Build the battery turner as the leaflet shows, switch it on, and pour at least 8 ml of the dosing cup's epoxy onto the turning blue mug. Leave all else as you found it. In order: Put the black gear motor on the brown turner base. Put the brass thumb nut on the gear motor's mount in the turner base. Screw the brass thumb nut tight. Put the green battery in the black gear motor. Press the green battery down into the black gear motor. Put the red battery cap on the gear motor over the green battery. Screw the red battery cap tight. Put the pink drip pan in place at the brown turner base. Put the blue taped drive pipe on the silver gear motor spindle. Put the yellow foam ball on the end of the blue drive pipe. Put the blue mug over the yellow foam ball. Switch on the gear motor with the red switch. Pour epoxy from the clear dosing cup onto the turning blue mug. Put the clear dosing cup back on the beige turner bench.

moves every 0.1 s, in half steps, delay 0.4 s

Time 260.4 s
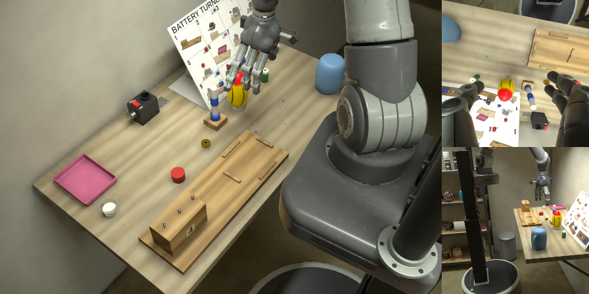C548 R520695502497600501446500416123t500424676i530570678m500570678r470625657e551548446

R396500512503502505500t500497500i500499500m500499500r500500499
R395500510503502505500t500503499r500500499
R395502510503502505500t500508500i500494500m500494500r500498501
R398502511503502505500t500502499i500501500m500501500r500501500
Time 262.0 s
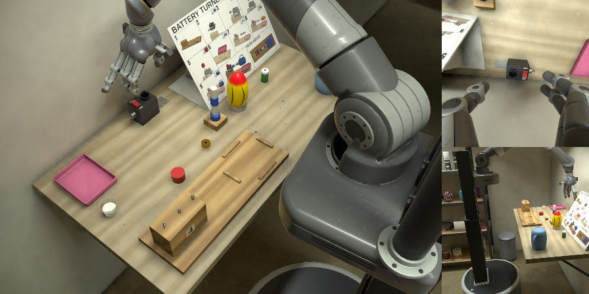C548 R437707511486599510440500420105t500434676i530563678m500563678r470624658e507579452

R498508501
hold
hold
R498510501501500502500
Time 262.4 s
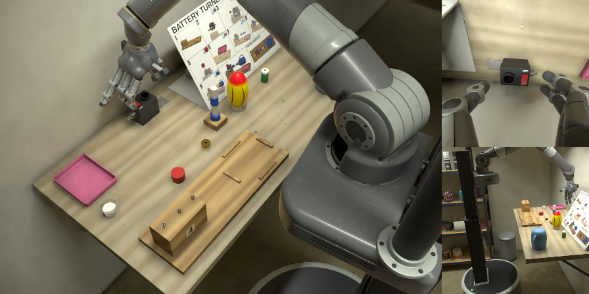C548 R432720512484598512439500421105t500434676i530563678m500563678r470624658e502590454

R495520503
R493534505
R490544507
R491550504
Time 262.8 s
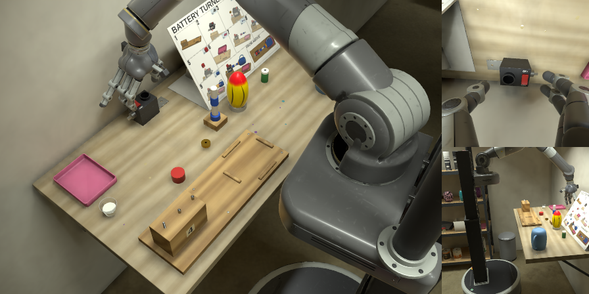C548 R432720512484598512439500421105t500434676i530563678m500563678r470624658e502591454

R491546504t500506500i500496500m500496500
R495534503t500513500i500488500m500488500
R497520502i500488500m500488500
R498508501i500488500m500488500
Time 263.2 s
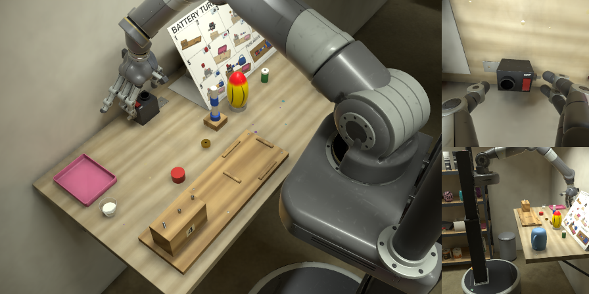C548 R431729513484598512439500421105t500434676i530563678m500563678r470624658e501597455

Rt500505500i500488500m500501500
Rt500498500i500498500m500496500
Rt500499500i500499500m500495500r500498502
Rt500505500i500496500m500488500r500496503
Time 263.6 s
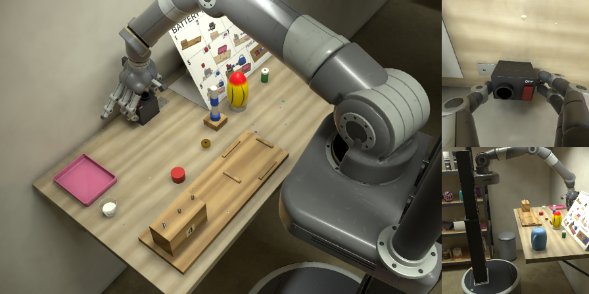C548 R429735514483598512439500421088t500444676i530552678m500555678r470624658e499605456

R501500502t500507500i500494500m500488500r500496504
R502494503m500488500r500496503
R503486500t500509499i500493499m500489500r500495504
R503470500t500510499i500492499m500490500r500495504
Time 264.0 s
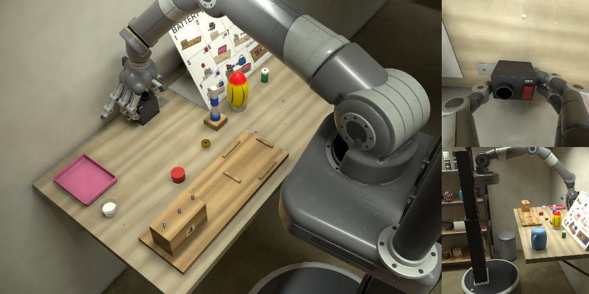C548 R429735514483598512439499421088t500444676i530547678m500555678r470623658e499605456

R500458500t500512499i500492499m500489499r500495504
R499464498t500513499i500489499m500490499r500496503
R497472500i500488498m500489498
R500484500t500514498m500488498r500498501
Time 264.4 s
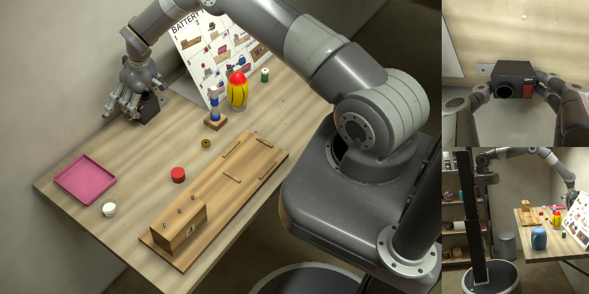C548 R429733514483598512439499421078t500446676i530544678m500547678r470617663e500604456

R500492500500502500500t500515498i500487498r500498501
Rt500516498m500488499r500497502
Rt500517498i500486497m500487498r500496503
R502496499t500518498m500486498r500495503
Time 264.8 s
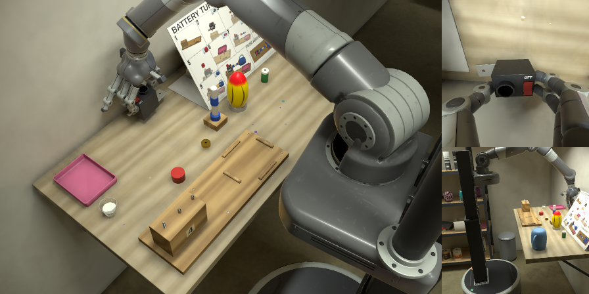C548 R429727514483598513439500421075t500447676i530543678m500546678r470613666e500599455

R504492495499504498500
R505486489497510500500t500519498i500485498m500485498
R508478480496520501500t500520497i500484497r500497502
R513470474494528499500e489460474
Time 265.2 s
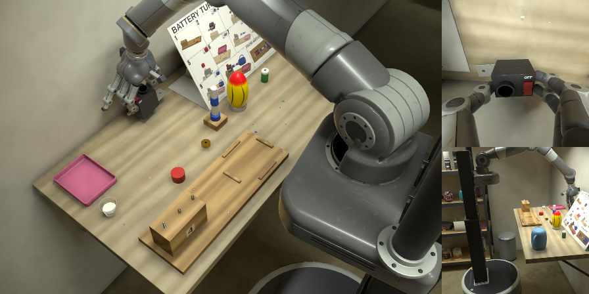C548 R429727514483598513438500421075t500447676i530543678m500546678r470609669e500598455

R514464468494532499500t500522497i500483497m500483498r500496502
R513464462494536499500
R514464464492538499500t500523496i500481496m500482497
R514462468492536499500t500524496r500498501
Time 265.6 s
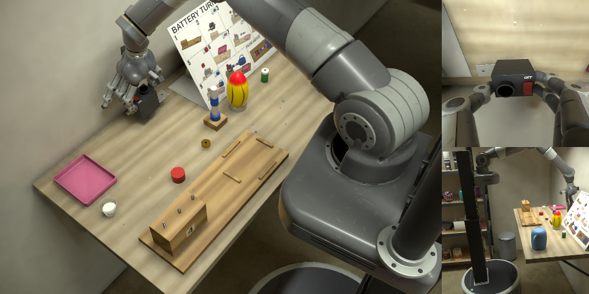C548 R431724511485598512430498429075t500448676i530543678m500545678r470605671e500595454

R514462468492536499500t500525496i500480496m500481496r500497501
R514462464492536499500
R516462464493536497500t500526496i500479496m500479496r500497502
R516462464493536497500
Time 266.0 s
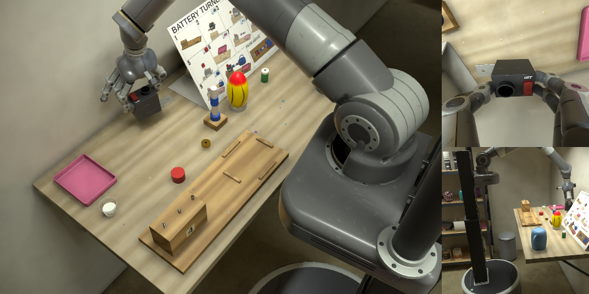C548 R434716503488599511413495451074t500448676i530543678m500545678r470602673e498585447

R516464464492536499500t500528495i500478495m500478496r500497502
R515462465493536497500
R515462465493536497500
R515462465494536499500
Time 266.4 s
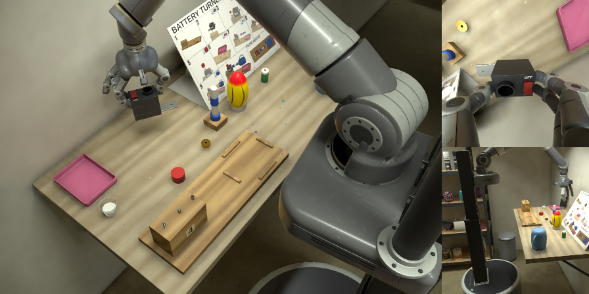C548 R437708495491599509403494477074t500448676i530543678m500545678r470599674e497576440

R518466466496534498500
R516468464495534496500
R515476462495536496500r500498500
R516484460495536496500
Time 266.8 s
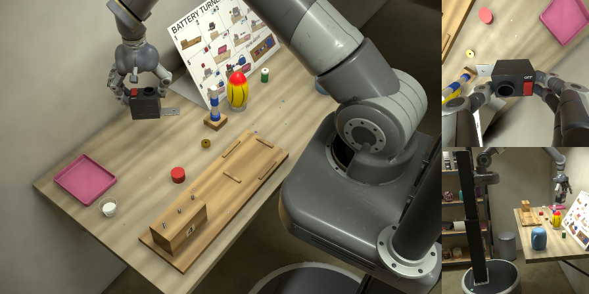C548 R440701487494600506400494506074t500448676i530543678m500545678r470596676e498568433

R518492456497536495500
R521496456497536495500
R521498453497536495500
R520498452498536497500
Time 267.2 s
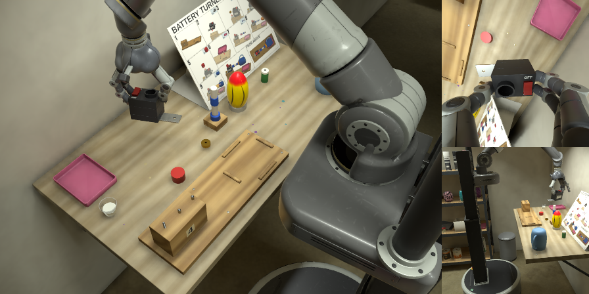C548 R444695479497600505406496533074t500448676i530543678m500545678r470595676e498562425

R518498453498536497500
R519498450498536497500
R520498452499536496500
R520496452498538494500
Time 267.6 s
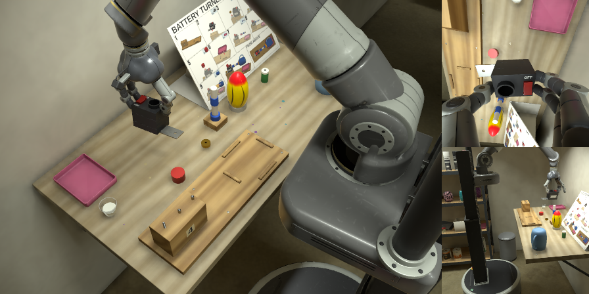C548 R448695469501600503418499558074t500448676i530543678m500545678r470594676e497558418

R520496452498536494500
R520496452499536496500
R520496452499536496500
R521496449499536496500
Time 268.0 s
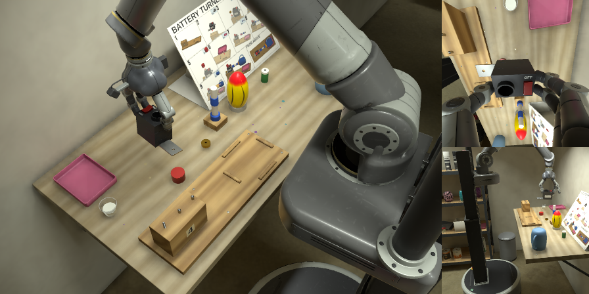C548 R452695458504600501438502579074t500448676i530543678m500545678r470594676e497555410

R522498451499536496500
R520500452499538496500
R520498455500538493500
R518498453500536493500
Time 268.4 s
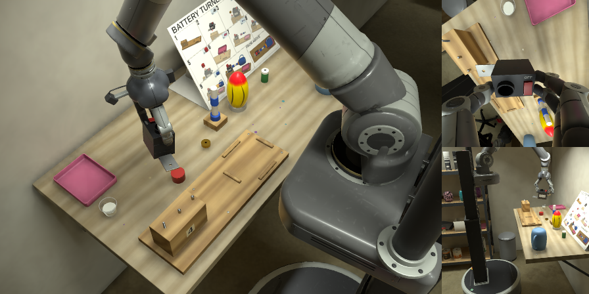C548 R456694447508600499463504593074t500448676i530543678m500545678r470594676e496553402

R520496455501534494500e500496458
R522496455503536493500e502496457
R518496453503536493500e501496460
R517498454503536493500e503496462
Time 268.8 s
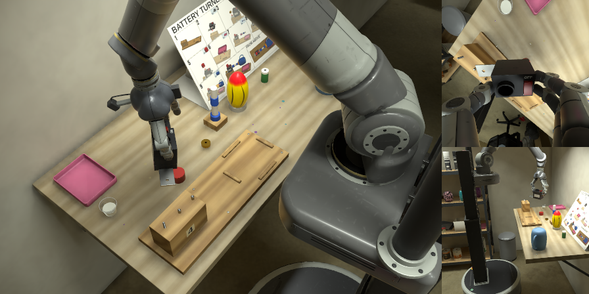C548 R460695437511599497492504600074t500448676i530543678m500545678r470594676e496551395

R518500453503536493500e504498463
R520498452504536492500e505498462
R521496449504536492500
R520498452503534493500
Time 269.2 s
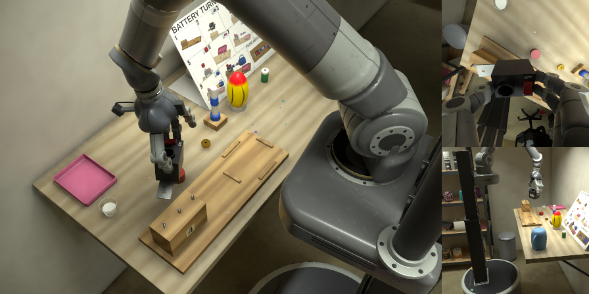C548 R464694426515599495520502598074t500448676i530543678m500545678r470594676e496550386

R520500455503534493500
R517502461504532495500
R516508467502524496500
R511512478500516497500
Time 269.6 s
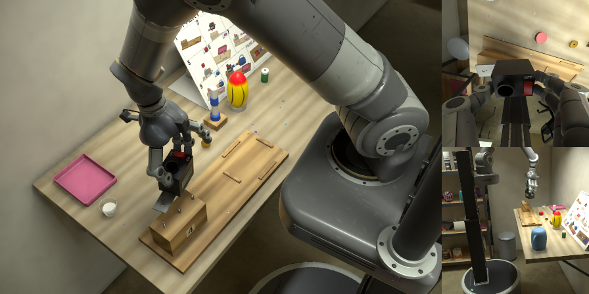C548 R468694415519598493546497589074t500448676i530543678m500545678r470594676e497550377

R505508489500508497500
hold
hold
R503496500
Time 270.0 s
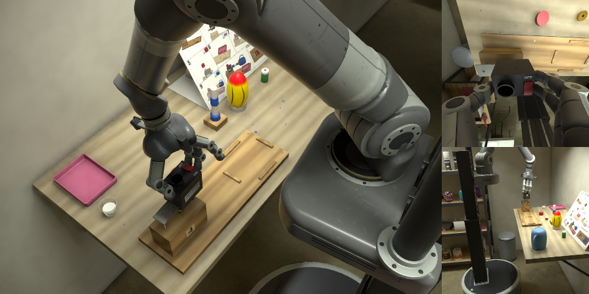C548 R472696407520597491564494577074t500448676i530543678m500545678r470594676e498550371

hold
R500502500
R500508500
R500506500500502500500
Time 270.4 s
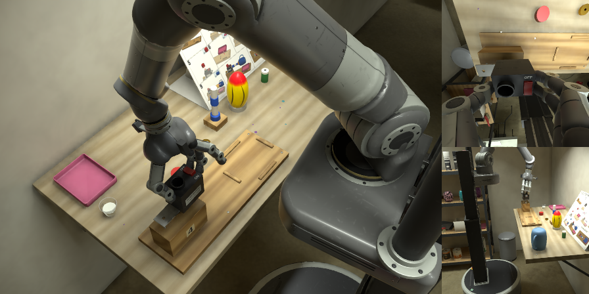C548 R472697407521597491565493575074t500448676i530543678m500545678r470594676e497551370

hold
hold
hold
R500498500
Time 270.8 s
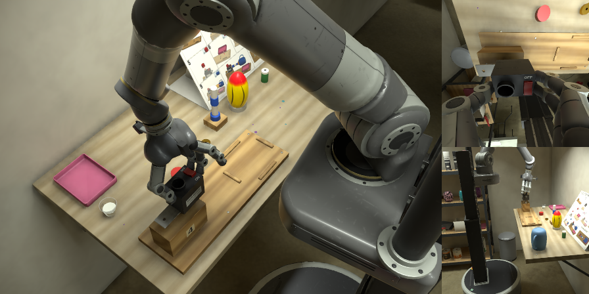C548 R472698407521597491566493575074t500448676i530543678m500545678r470594676e497551370

R500502500500502500500
R497508500
R497516500500502500500
R499524498
R499530498
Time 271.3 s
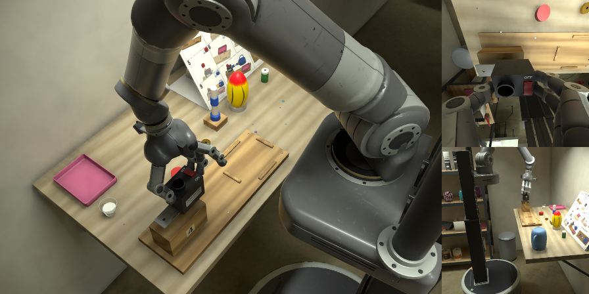C548 R472699407521597490566493575074t500448676i530543678m500545678r470594676e496552370

R500528500
R501522502
R503516500
R503514500
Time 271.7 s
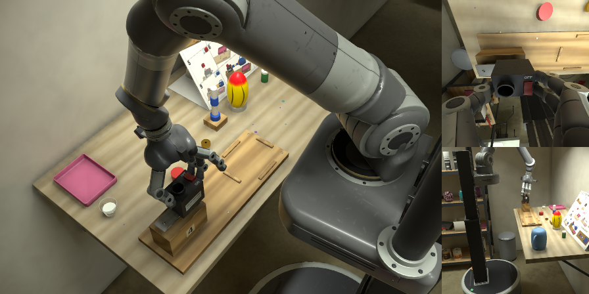C548 R472704406521597490567493574074t500448676i530543678m500545678r470594676e493554371

hold
hold
R500508500
R500502500
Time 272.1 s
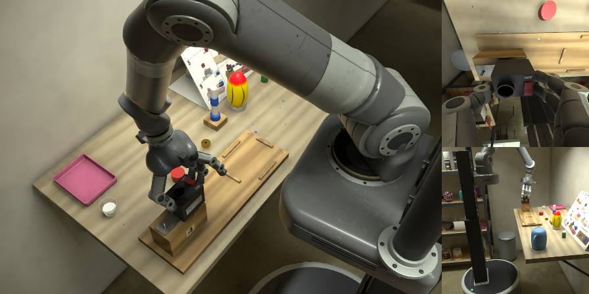C548 R472707406521597490567493574074t500448676i530543678m500545678r470594676e490557372

R500498500
R501494502
hold
R500494500
hold
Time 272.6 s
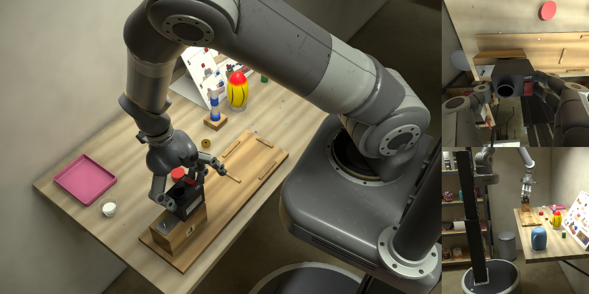C548 R472707406521597490567493574074t500448676i530543678m500545678r470594676e491557372

hold
R501500502t500514499i500489499m500489499
R501504502t500499500i500499500m500499500
Rt500499500i500502500m500502500
R500504500t500498500i500503500m500503500
Rt500497500i500504500m500504500
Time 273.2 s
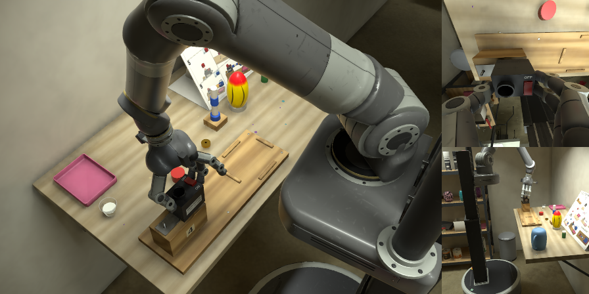C548 R472707406521597490567493574074t500448676i530543678m500545678r470594676e491557372

R500500500t500493500i500512500m500510500r500509496
R498488501t500483500i500519500m500517500r500519490
R495474503t500488500
R492456506t500494500m500509500r500516490
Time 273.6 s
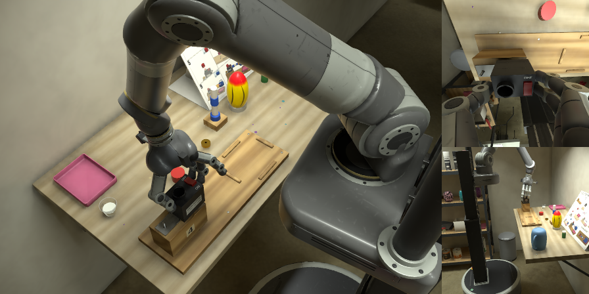C548 R472707406521597490567493574079t500445676i530545678m500547678r470594676e490557372

R489442508r500513490
R487434509r500511491
R487436506
R492452506r500504497
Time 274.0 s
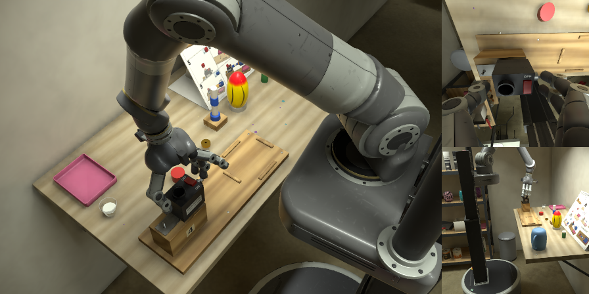C548 R471705407521597490567493574105t500434676i530561678m500562678r470609669e492556371

R493468505
R495484503
hold
hold
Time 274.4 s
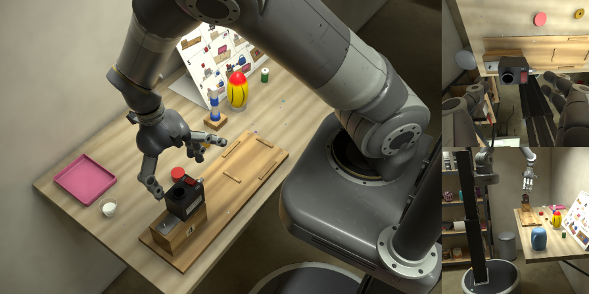C548 R468691408520597490567493574107t500434676i530564678m500564678r470622659e500549371

hold
Rt500498500i500504500m500502500
Rt500492502i500516499m500508501
Rt500485502i500540492m500517501
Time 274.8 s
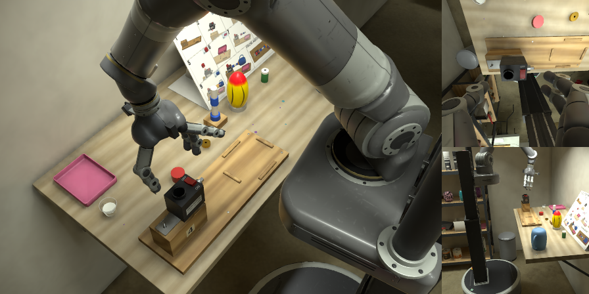C548 R467687409521597490567493574108t500434676i530564678m500564678r470624657e502547371

Rt500478500i500544488m500520500
Rt500484500i500538484m500518499
Ri500522487
Rt500495499i500512491
Rt500496499i500508494
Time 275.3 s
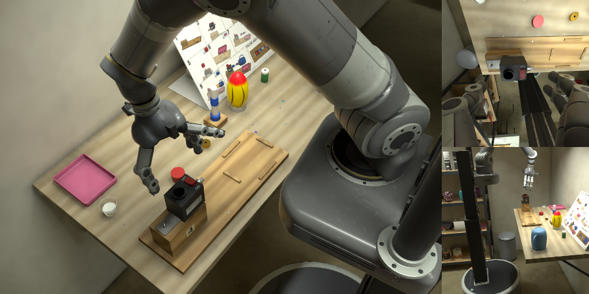C548 R467687409521597490567493574123t500427677i530581677m500573679r470624657e502547371

Ri500505496
R501500504500498500500t500507499m500491500
R504500512500494500500t500511500m500488500
R506500525500486503500t500511499m500489499
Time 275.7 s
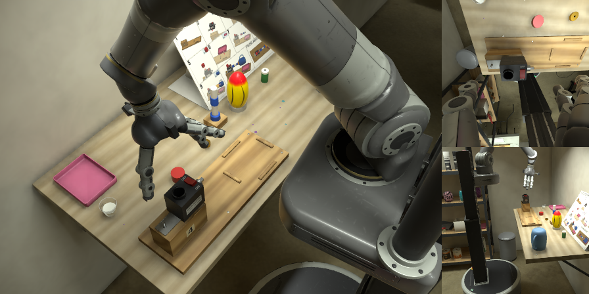C548 R467687409521597490567493574152t500411677i530619661m500591678r470624657e502547371

R508498543498478504500t500509499m500490499
R511498558498472504500t500508500m500489500
R511498568499468506500t500507500m500488500
R510500571499466506500t500507500m500488500
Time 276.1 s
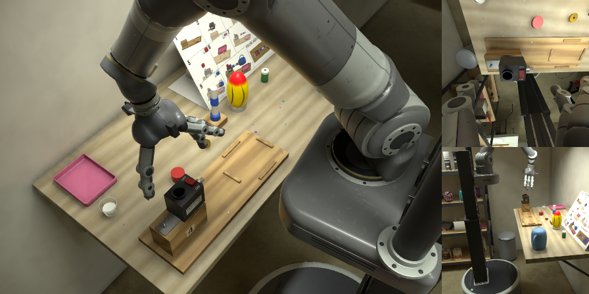C548 R468687410521597491566493575145t500415677i530624657m500583679r470624657e501547371

R513500571499466506500t500507500m500488500
R513500571499466506500t500507499m500488500
R513498571497466507500t500507499m500488500
R512500570499466506500t500508499m500488500
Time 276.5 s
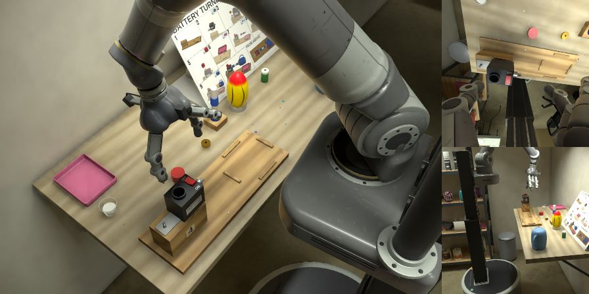C548 R470687422520598493549496587122t500425676i530624657m500569678r470624657e502546378

R511500568499466506500t500509500m500488500
R511504565498466504500t500510500m500488500
R513508564499468506500t500510500m500488500
R514520559499468506500t500510500m500488500
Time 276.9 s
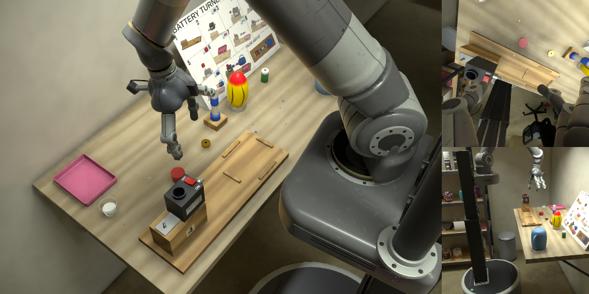C548 R473687438517599496524500597099t500432676i530624657m500555678r470624657e502546389

R514534551499466506500t500509500m500495500
R510548542499466506500t500512500m500495500
R505558535499466506500t500512500
R505562531497466507500t500512500m500498500
